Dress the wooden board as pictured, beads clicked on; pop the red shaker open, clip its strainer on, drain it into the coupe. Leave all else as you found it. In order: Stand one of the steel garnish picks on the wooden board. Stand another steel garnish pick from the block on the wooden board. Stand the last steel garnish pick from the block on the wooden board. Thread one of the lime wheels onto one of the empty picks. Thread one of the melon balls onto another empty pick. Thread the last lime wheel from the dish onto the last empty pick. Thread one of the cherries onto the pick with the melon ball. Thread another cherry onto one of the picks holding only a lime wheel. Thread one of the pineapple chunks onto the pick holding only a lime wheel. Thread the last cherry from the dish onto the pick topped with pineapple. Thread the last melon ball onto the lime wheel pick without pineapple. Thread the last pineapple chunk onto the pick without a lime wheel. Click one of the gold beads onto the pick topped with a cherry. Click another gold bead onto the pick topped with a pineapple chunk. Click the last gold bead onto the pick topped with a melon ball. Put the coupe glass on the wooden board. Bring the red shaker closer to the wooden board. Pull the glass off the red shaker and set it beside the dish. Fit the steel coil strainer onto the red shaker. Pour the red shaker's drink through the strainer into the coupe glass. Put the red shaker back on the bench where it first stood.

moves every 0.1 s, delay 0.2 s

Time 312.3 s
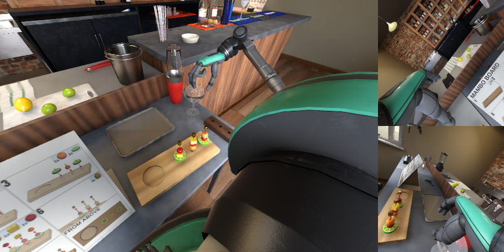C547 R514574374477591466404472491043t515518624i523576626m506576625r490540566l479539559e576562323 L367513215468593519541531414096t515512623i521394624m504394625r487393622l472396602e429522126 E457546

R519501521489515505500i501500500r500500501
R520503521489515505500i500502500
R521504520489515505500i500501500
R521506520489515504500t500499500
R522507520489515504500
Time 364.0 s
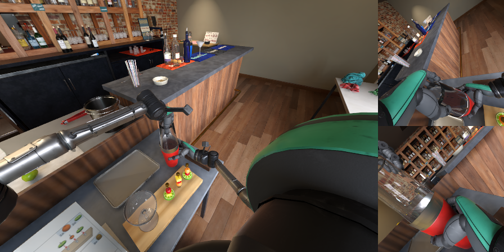C539 R473634364403512478478498597075t512505624i522596626m505593625r489594622l472593608e555606276 L476595362498599510491510401057t516488624i521417625m504413626r488419621l473420609e421544266 E464539

L501498494507500501500
L501498494506500501500
Lt500466492
L501498498
L500497499
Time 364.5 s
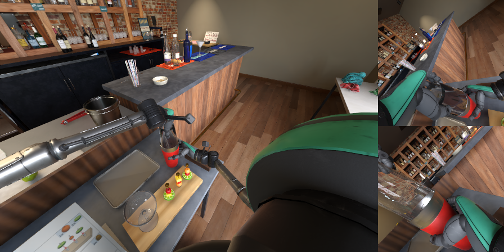C539 R473635364403512478478499597075t515506624i521597625m504593625r488593622l472593608e555606276 L477594359495598521491521403057t516488625i521417625m504414626r488419621l473420609e418544264 E464539

hold
Lt499467493i500520497m501511498
Lt499470494i500519498m501510498
Rt502536495r501495500 Lt499472494i500518498r500504500
Lt499473495i499517498m500509498
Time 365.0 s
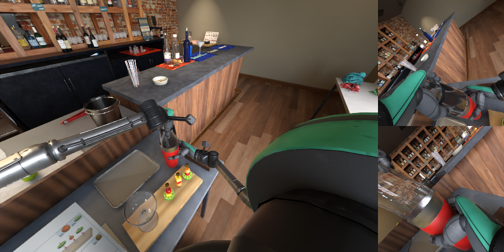C539 R473635364403512478478499597075t516506624i521597625m504593625r488593622l472593608e555606276 L477593359495598522491521403057t516488625i521417625m504414626r488419621l473420609e417544263 E464539

Lt500474495i499516498
Li499515498
Lt500474496m500508499
Lt500475496i499514498
hold
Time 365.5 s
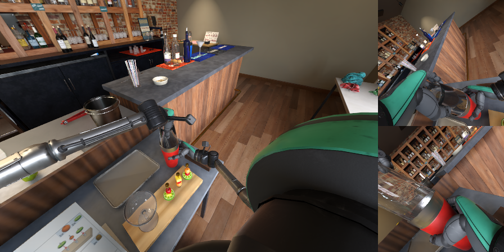C539 R473635364403512478478500597075t515506624i521597625m504593625r488593622l472593608e555606276 L477593359495598522491521403058t515489624i521418625m504414625r487419621l473420609e417544263 E464539

Lr501503500
L500498499t501475496
hold
hold
L499493502497500500500
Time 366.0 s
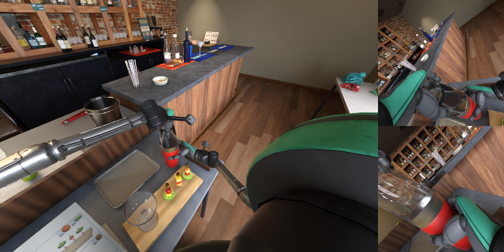C539 R473635364403512478478500597075t515506624i521597625m504593625r488593622l472593608e555606276 L477593359495598522491521403058t515489624i521418625m504414625r487419622l473420609e417544263 E464539

L498486506493500499500
L498480510490500497500
L498478512488501497500
L497475510489501497500
L496472505492501498500e512481506
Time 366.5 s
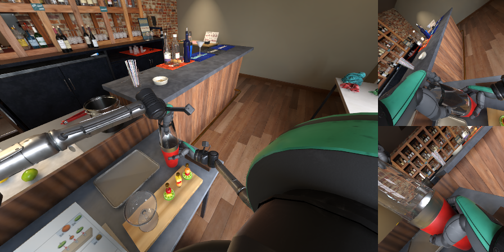C539 R473635364403512478478500597075t515506624i521597625m504593625r488593622l472593608e555606276 L476588362498599510491510401058t515489624i521418625m504414625r488419622l473420609e423540266 E464539

L490474497496501499500e498479500
L482478490499501500500e484485494
L471489484500502500500
L464502479500503500500
L460509477500503500500
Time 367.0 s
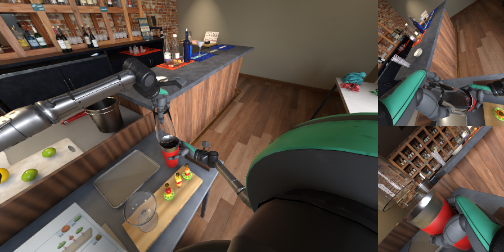C539 R473635364403512478478500597075t515505624i521597625m504593625r488593622l472593608e555606276 L472576362500600500490500401058t515489624i521418625m504414625r488419622l473420609e422533266 E464539

L459514476500503500500
L459517476500503500500
Rt501537495 L459517476500503500500
L459517475499503500500
L460517475499504500500
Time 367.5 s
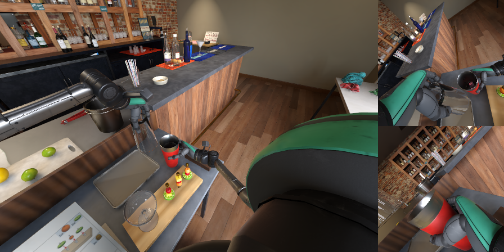C539 R473634364403512478478500597075t515505624i521597625m504593625r488593622l472593608e555606276 L451581350500600501484501401058t515489624i521418625m504414625r488419622l473420609e403538254 E464539

L460517476500504500500
L460517477500503500500e479508467
L460517476499503500500e482504469
L460516476499503500500
L460517476500503500500
